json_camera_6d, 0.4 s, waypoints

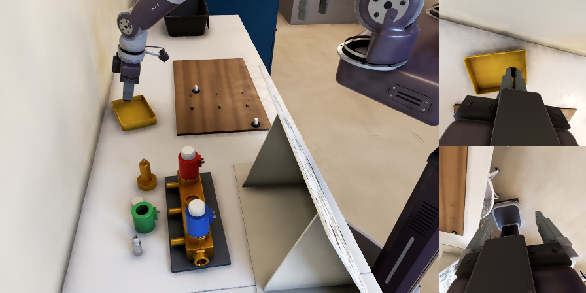R 305 -438 1123, -2 78 62, 77 -39 51, 94. L -267 -153 997, -25 69 68, -16 -72 67, 9. Base. Camera 571, 2 -78 -63
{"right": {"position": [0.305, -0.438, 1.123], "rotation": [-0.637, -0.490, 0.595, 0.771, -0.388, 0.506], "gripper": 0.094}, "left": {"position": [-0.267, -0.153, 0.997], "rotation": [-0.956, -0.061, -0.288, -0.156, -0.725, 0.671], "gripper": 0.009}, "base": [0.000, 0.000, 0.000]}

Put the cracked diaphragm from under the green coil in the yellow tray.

{"right": {"position": [0.304, -0.438, 1.123], "rotation": [-0.637, -0.491, 0.594, 0.771, -0.387, 0.506], "gripper": 0.094}, "left": {"position": [-0.260, -0.128, 1.015], "rotation": [-0.956, -0.061, -0.287, -0.156, -0.724, 0.672], "gripper": 0.006}, "base": [0.000, 0.000, 0.000]}
